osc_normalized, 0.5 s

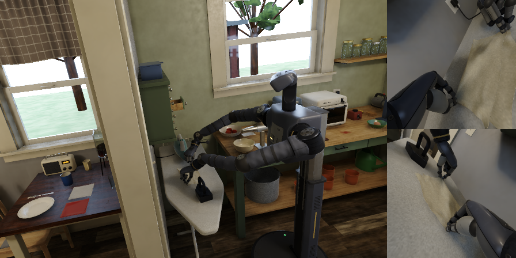R 560 -424 900, 13 12 -98, 73 66 17, 0, tips 13 42 126, 16 52 126, 6 45 63, -10 42 56, -22 41 51. L 636 -204 907, 22 6 -97, -80 59 -14, 0, tips 15 -40 123, 16 -54 125, 6 -44 68, -10 -42 60, -22 -40 54. Camera 763 1162 1794, -14 -92 -36, -98 19 -10

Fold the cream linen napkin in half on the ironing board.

[-0.001, -0.002, -0.002, 0.000, 0.000, 0.000, 1.00, 0.000, 0.000, 0.000, 0.000, 0.000, 0.000, 0.000, 0.000, 0.000, -0.006, 0.003, -0.003, 0.000, 0.000, 0.000, 0.000, 0.000, 0.000, 0.000, 0.000, 0.000, 0.81, -0.001, 0.085, 0.011, -0.007, -0.081, 0.010, 0.001, 0.000, 0.031, 0.000, 0.000, 0.012, 0.003, 0.002, 0.015]
